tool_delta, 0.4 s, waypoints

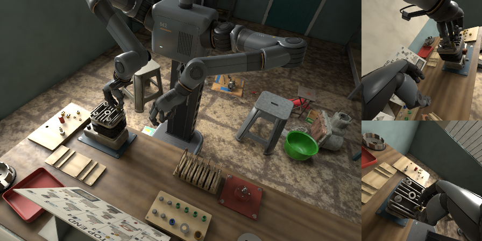R -209 625 664, 18 98 -10, -85 20 49, 22, tips 17 28 124, 25 66 125, 6 66 124, -13 40 67. L -11 589 569, 0 100 0, 86 0 50, 47, tips 17 -15 124, 26 -78 125, 6 -78 125, -13 -40 66. Base. Camera 832, 7 72 69, 100 -9 0

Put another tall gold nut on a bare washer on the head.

R499497486500500499501t500500500i500501500m500500500r500500500 L500500500500500500501t500500500i500499500m500500500r500500499
